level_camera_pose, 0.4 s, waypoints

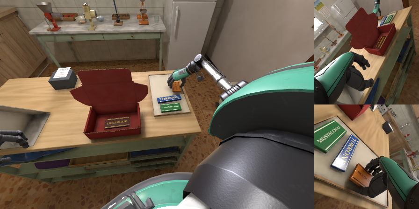R 138 536 610, -3 98 17, -100 -2 -5, 50, tips 15 13 124, 21 78 125, 4 78 125, -13 76 122, -28 75 110. L -437 394 128, 6 99 12, -45 13 -88, 36, tips 15 -22 124, 24 -72 126, 6 -72 125, -10 -40 66, -21 -39 60. Base. Head -35 48. Camera 1391, 2 77 64, 100 -2 0
R534634402497598517400498495050t500500500i500500500m500500500r500500500l500500500 L391599282506599512455513412036t500500500i500500500m500500500r500500500l500500500 B500500500 E500500

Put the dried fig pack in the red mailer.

R534622402499599517400500495035t501516498i500493499m500497499r500498500 L391598282506599512455513412036i500499500
